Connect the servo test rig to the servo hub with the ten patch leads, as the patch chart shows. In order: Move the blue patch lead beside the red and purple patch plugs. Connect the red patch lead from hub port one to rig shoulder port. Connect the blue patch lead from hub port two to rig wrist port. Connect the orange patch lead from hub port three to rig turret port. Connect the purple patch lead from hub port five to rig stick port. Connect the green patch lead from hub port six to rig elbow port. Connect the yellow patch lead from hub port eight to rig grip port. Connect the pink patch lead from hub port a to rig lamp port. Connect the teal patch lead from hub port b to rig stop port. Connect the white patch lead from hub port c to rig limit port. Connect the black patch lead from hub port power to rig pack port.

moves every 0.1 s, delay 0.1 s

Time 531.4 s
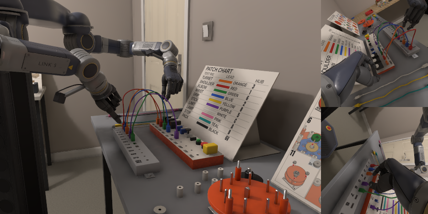C513 R464552445548586518465500594010t514529624i515565625m507542571r490540563l479539557e412497344 L506547504481598493465500594011t515472624i515434625m507457574r490460566l478461559e454496584

R488488540493500518500r500500502l500500502e568474531 L496499524506500484500
R488488541493500518500m500501501e563479540 L497500523506500484500
R488488542494501518500r500501501e555486544 L500503520506500485500
R488488542494501517500m499501501e547491545 L504506517506500485500
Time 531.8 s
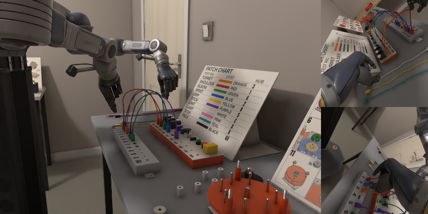C513 R458547462523597508465500594010t514529624i515566625m507543573r490539566l479539559e442485358 L506547515505600502465500594011t515472624i515434625m507457574r490460566l478461559e441493591

R489490540494500517500m499501501e540497547 L509509512506500484500
R491492539494500518500e534501547 L513511509506500484500
R497499537494500518500 L515513507506500484500
R503507535494500518500 L516514506506500484500
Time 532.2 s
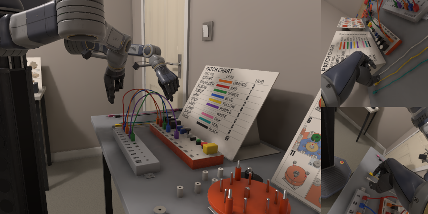C513 R453544480496600498465500594011t514529624i515566625m506543574r490540566l479539559e460482379 L512551521529595511465500594011t515472624i515434625m507457574r490460566l478461559e435495593

R511516531494500518500 L516514506506500483500
R517524527494500517500e514527545 L516514506506500483500
R521528526494500517500e510528548 L517514506506500484500
R523529526494500517500e505530550 L517514506506500484500
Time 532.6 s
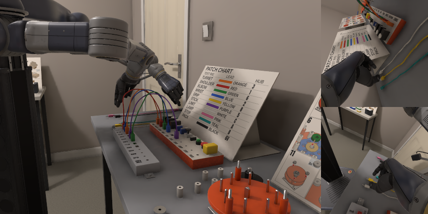C513 R458552494468594488465500594011t514529624i515566625m506543574r490540566l479539559e469492399 L521558524551584519465500594011t515472624i515434625m507457574r490460566l478461559e432500593

R521528523494501515500e501527551 L514513505506500485500
R518524519495501513500e497521548 L512511504505500487500
R513516513496500509500e495515539 L509507503504500491500
R508510508498500505500e495510527 L505504502503500494500
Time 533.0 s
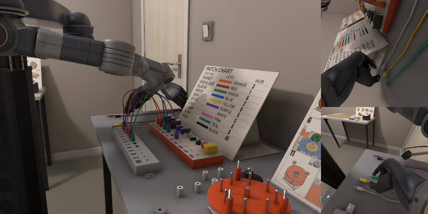C513 R466563503447583480465500594011t514529624i515566625m506544574r490540566l479539559e470504421 L528563527567570525465500594011t515472624i515434625m507457574r490460566l478461559e429514590

R503505503499501502500 L502502500
R500501500
L499499499
hold
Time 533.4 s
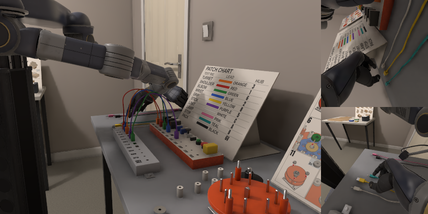C513 R467565505445581479465500594011t514529624i515566625m506544574r490540566l479539559e468507428 L529564527569567526465500594011t515472624i515434625m507457574r490460566l478461559e428518589

hold
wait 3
R499499498 L499499498
hold
hold
